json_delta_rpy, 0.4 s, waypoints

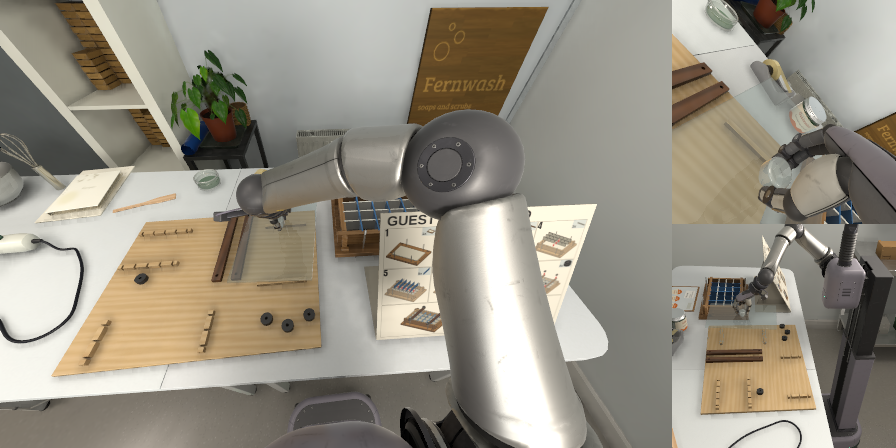R 521 97 139, 1 1 -100, 100 -9 1, 22, tips 12 23 104, 20 58 105, 5 56 105, -9 36 46. Base. Head -6 49. Camera 129 -8 564, 66 -6 -75, -10 -100 0

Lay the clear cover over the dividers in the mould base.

{"arm": {"position": {"x": 14.5, "y": -48.9, "z": 4.8}, "rotation": {"roll": -0.2, "pitch": 0.2, "yaw": -27.6}, "grip": 0.09, "thumb": {"thumb_x": 3.3, "thumb_y": 26.8, "thumb_z": -11.4}, "index": {"index_x": -1.7, "index_y": -14.6, "index_z": -4.2}, "middle": {"middle_x": -0.6, "middle_y": -13.0, "middle_z": -5.4}, "ring": {"ring_x": 0.0, "ring_y": 0.0, "ring_z": -0.1}}, "base": {"forward": -0.1, "left": 0.1, "turn_left": 0.0}}
